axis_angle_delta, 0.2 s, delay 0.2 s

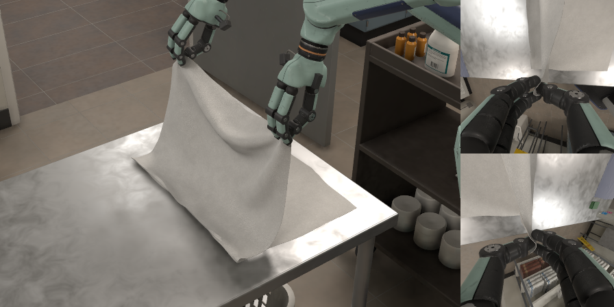R 897 -210 293, 50 23 -84, 57 64 51, 0, tips 0 -14 174, 15 -2 176, -15 1 177. L 598 95 288, 23 24 -94, -67 -66 -34, 0, tips 0 9 176, 15 -3 178, -15 -2 178. Camera 483 1478 1191, 14 -81 -57, -99 -17 0

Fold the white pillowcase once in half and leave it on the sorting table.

right thumb: 0.0 1.8 -0.9; index: 0.0 -1.2 -0.7; middle: 0.0 -1.6 -0.9
left position: 0.0 0.0 0.0; thumb: 0.0 -2.3 -1.3; index: 0.0 1.9 -1.0; middle: 0.0 1.8 -0.9
